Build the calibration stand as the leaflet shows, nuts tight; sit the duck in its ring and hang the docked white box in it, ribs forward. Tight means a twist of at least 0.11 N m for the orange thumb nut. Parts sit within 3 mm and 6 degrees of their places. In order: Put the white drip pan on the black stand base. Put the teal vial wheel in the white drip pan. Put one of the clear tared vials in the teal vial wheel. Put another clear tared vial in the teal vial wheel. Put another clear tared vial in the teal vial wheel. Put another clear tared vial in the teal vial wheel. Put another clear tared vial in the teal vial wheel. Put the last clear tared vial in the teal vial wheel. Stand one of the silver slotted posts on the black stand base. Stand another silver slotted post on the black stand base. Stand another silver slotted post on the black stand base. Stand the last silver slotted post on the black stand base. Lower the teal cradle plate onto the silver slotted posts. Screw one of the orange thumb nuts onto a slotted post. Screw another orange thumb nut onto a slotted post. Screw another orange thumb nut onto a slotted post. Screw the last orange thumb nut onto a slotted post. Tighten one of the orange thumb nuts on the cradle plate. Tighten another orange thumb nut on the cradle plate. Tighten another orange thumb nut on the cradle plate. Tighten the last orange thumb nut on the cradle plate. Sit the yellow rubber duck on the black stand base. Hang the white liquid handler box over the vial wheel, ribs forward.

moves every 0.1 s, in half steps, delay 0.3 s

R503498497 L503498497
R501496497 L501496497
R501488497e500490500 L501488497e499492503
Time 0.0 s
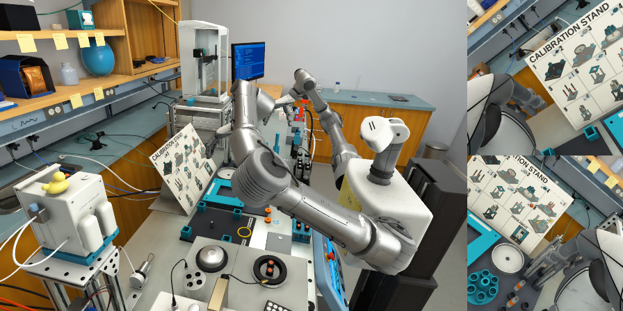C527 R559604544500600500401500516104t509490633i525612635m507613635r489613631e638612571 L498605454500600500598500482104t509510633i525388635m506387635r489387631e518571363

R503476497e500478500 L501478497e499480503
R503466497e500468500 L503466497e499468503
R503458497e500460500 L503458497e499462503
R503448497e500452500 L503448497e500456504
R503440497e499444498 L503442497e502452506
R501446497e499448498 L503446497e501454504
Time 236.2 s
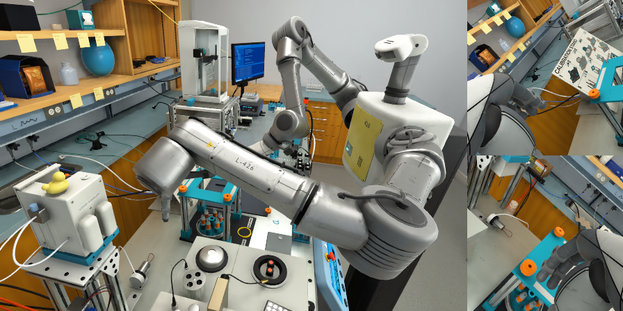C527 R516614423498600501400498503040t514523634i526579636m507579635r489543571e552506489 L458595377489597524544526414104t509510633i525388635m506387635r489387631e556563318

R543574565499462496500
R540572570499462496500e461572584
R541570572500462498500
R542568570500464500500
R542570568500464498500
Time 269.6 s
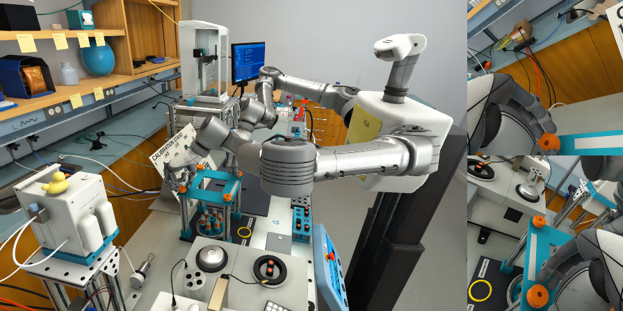C527 R509620456503600498451500413039t514523634i525578635m507578635r489543571e547554562 L460623428501600499599500514019t516467634i525434634m507430634r489457565e530559355

R501498498500394498500 L501500498502588500500t501482494i498508497m500510496r500499498
R503496495499384496500 L500500498502594500500t500485496i498506498m501508497r500498499
R504496493499388496500 L500498494502590500500t500487497i499504499m501506498
R504496493501396498500 L500500494502586500500t500488497
R505498495501406498500e464514400 L500500498502586500500t500489497i499503499m500505498e484540525
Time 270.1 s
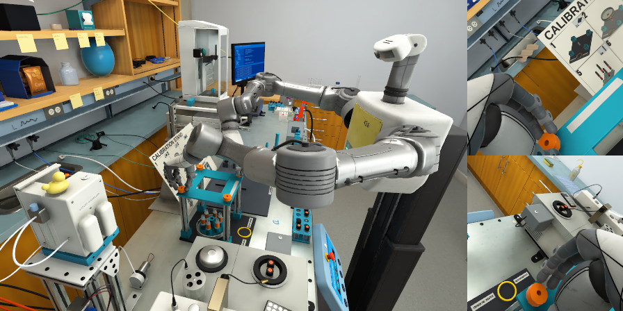C527 R508619455503600500530499405039t514523634i525578635m507579635r489543571e543560555 L460623428501600499585499447018t516467634i525435635m506430635r489455561e535557345

R505498497501418498500 L500500500502590500500t499492498i499503499m500504499
R504498499502448500500 L502500501501594498500t499493498i499502499
L503500503500598498500t499494498m500505498
R503498503502496500500 L503500505500602498500t499494498
L503500505500600498500t500491498i500504499m500506498
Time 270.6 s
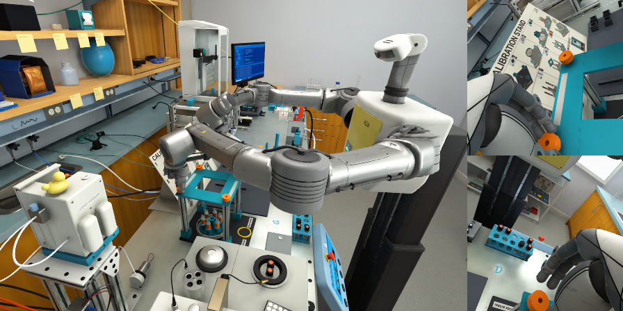C527 R509619454503600502590498457039t514523634i525578635m507579635r489543571e533567533 L460623427499600500523500403020t516467634i525433635m507429635r489453560e533561348

L503500505500592498500t500486496i499506498m499508497
L503498505498576499500t501483495i499507498m499509497
L507498504498548499500t500483495
Lt500485495
Lt500486496
